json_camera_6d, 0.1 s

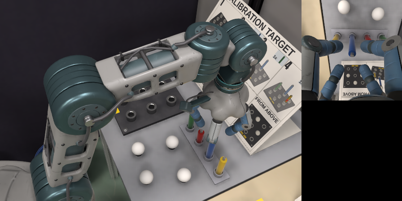R 157 61 756, 0 61 79, 34 -75 57, 50, tips 0 -35 158, 34 0 157, 0 35 157, -34 0 157. Base. Camera 823, -1 -61 -80
{"arm": {"position": [0.157, 0.061, 0.756], "rotation": [-0.942, -0.265, 0.205, 0.335, -0.748, 0.573], "gripper": 0.050, "thumb": [0.000, -0.035, 0.158], "index": [0.034, 0.000, 0.157], "middle": [0.000, 0.035, 0.157], "ring": [-0.034, 0.000, 0.157]}, "base": [0.000, 0.000, 0.000]}

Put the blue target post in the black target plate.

{"arm": {"position": [0.161, 0.062, 0.759], "rotation": [-0.942, -0.262, 0.209, 0.335, -0.750, 0.570], "gripper": 0.050, "thumb": [0.000, -0.035, 0.158], "index": [0.035, 0.000, 0.157], "middle": [0.000, 0.034, 0.157], "ring": [-0.034, 0.000, 0.157]}, "base": [0.000, 0.000, 0.000]}
